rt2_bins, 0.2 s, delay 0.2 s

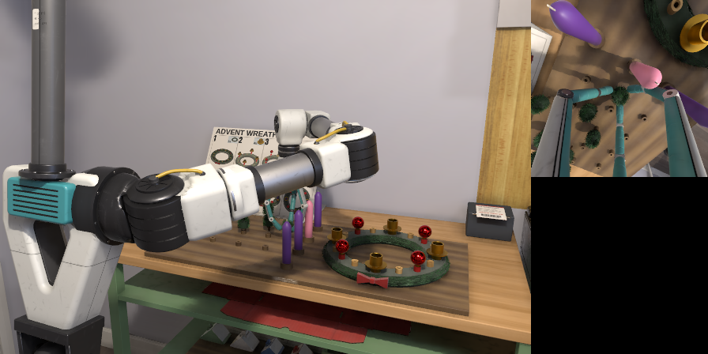R 628 -225 901, 0 1 -100, -100 -8 0, 33, tips 0 -21 198, 20 12 198, -21 13 199. Base. Camera -540 -656 1371, 89 38 -25, 39 -92 -1

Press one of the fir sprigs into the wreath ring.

0 127 127 154 131 131 128 228 128 128 128 128 128 128 128 128 128 128 128 128
